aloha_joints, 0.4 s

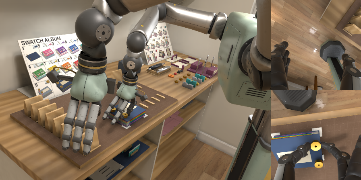R joints 97 11 -111 102 -70 3 120, 460 -11 70, 0 0 -100, 50 87 0, 21, tips 0 -21 145, 23 101 131, 0 18 147, -23 103 129. L joints -25 141 13 107 -54 36 -133, 494 404 268, 0 0 -100, 0 -100 0, 126, tips 0 76 145, 23 -74 147, 0 -74 147, -23 -74 147. Torso joints 733. Base. Camera 355 875 610, 8 -90 -43, -98 -16 14
[-0.433, 2.454, 0.218, 1.870, -0.936, 0.626, -2.328, 1.00, 0.000, 0.076, 0.145, 0.023, -0.074, 0.147, 0.000, -0.074, 0.147, -0.023, -0.074, 0.147, 1.688, 0.199, -1.930, 1.774, -1.218, 0.048, 2.087, 0.17, 0.000, -0.021, 0.145, 0.023, 0.101, 0.131, 0.000, 0.018, 0.147, -0.023, 0.103, 0.129, 0.733, 0.000, 0.000, 0.000]

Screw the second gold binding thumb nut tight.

[-0.435, 2.453, 0.218, 1.870, -0.935, 0.624, -2.328, 1.00, 0.000, 0.076, 0.145, 0.023, -0.074, 0.147, 0.000, -0.074, 0.147, -0.023, -0.074, 0.147, 1.664, 0.207, -1.903, 1.770, -1.244, 0.030, 2.688, 0.22, 0.000, -0.023, 0.145, 0.023, 0.103, 0.128, 0.000, 0.021, 0.147, -0.023, 0.103, 0.129, 0.734, 0.000, 0.000, 0.000]
